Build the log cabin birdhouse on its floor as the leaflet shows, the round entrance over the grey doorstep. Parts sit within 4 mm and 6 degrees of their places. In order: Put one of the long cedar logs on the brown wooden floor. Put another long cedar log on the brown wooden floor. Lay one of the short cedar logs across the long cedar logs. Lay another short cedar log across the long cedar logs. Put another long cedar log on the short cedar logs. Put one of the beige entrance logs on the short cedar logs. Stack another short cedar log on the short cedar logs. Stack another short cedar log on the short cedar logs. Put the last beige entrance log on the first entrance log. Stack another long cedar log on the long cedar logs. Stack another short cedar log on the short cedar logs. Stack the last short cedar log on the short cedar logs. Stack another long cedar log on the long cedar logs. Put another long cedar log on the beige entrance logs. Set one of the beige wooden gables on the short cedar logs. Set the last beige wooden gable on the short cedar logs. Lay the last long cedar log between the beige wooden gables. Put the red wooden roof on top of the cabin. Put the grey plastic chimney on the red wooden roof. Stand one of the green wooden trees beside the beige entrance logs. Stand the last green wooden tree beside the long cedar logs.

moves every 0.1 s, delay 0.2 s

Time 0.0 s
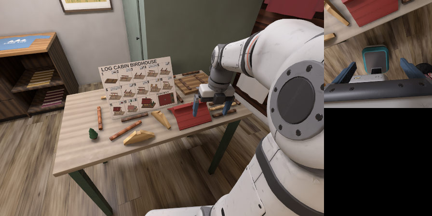C542 R547604358500600500600500505110e535517270 E496542

hold
R500498500
R500493500e500494500
R500487500e500486500
R500481500e500480500
R500476500e500479499
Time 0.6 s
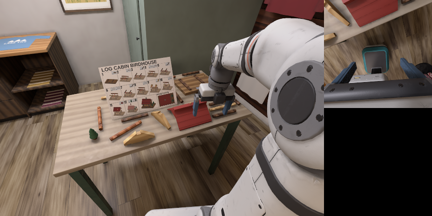C542 R547603358500600500600500505110e535518270 E496542

R500474500e500479499
R500475500e500479499
R500479500e500479500
R500480500e500479500
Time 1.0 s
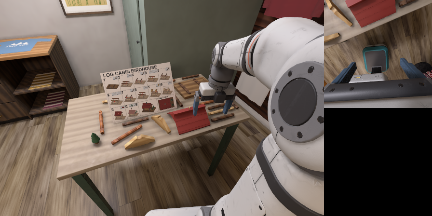C542 R547602358500600500600500505110e535518270 E496542

R500479500e500479500
R500478500e500479500
R500478500e500479500
R500479500e500479500
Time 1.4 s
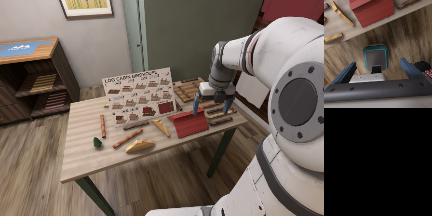C542 R547602358500600500600500505110e535518270 E496542

R500480500e500479500
R500481500e500479500
R500480500e500479500
R500479500e500479500
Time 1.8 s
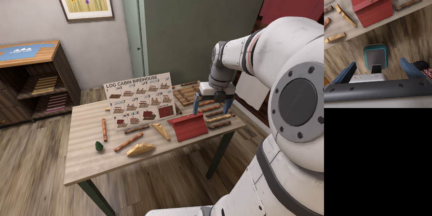C542 R547602358500600500600500505110e535518270 E496542

R500480500e500479500
R500483500e500479501
R500489500e500483502
hold
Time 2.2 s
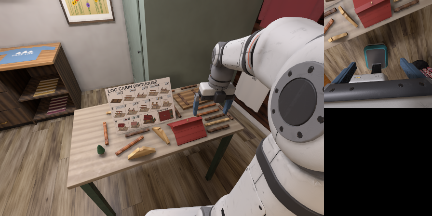C542 R547603358500600500600500505110e535518270 E496542

hold
hold
hold
hold
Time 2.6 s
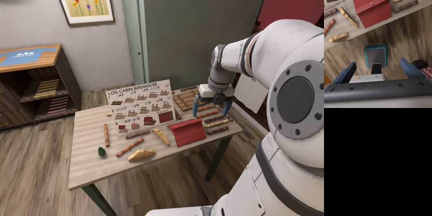C542 R547604358500600500600500505110e535517270 E496542

B501500499
B505500490
B513500474
B522499453
R502501502 B529499433
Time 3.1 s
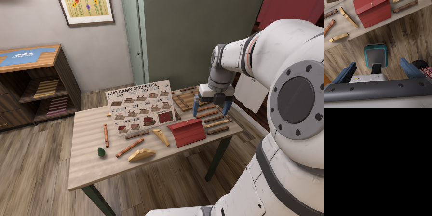C541 R547604358500600500600500505110e535517270 E496542

B534498418
B536497407
B535497405
R501500501 B530497410
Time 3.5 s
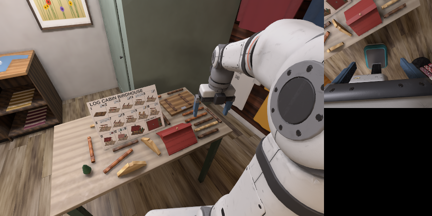C542 R547604358500600500600500505110e535517269 E496542

B525495422
B518493448
B508492473
R498499497
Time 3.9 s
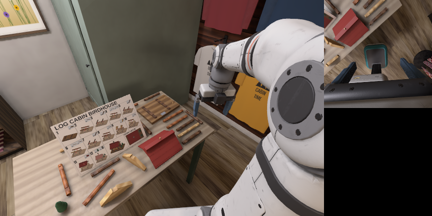C542 R548604358500600500600500505110e535517269 E496542

R497498496
hold
hold
hold
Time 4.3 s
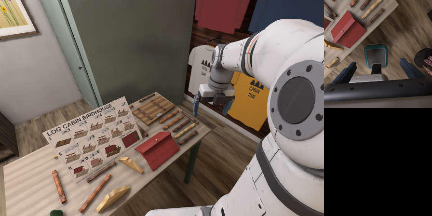C542 R547604358500600500600500505110e535517271 E496542

hold
hold
hold
hold
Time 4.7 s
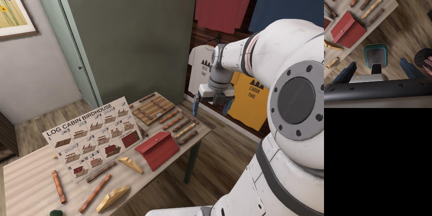C542 R547604358500600500600500505110e535517270 E496542

hold
B501500502
B506500511
B514500524
B521501543
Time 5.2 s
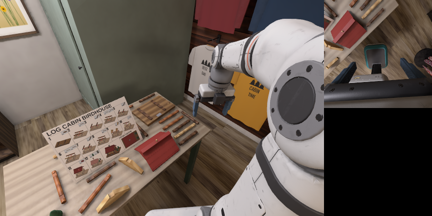C542 R547604358500600500600500505110e535517270 E496542

R499501503 B527502565
R498500500 B533503584
B538505598
B542506609
